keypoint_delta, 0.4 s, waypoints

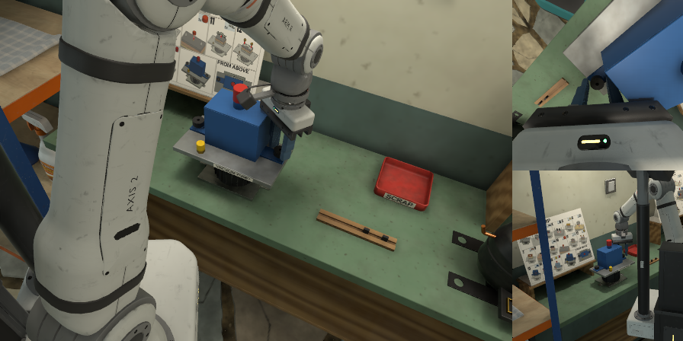R 89 519 560, 0 100 0, -52 0 86, 32. Base. Camera 648, 5 72 69, 100 -8 0

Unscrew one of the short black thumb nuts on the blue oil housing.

R500500500454499497546500504 B500500500
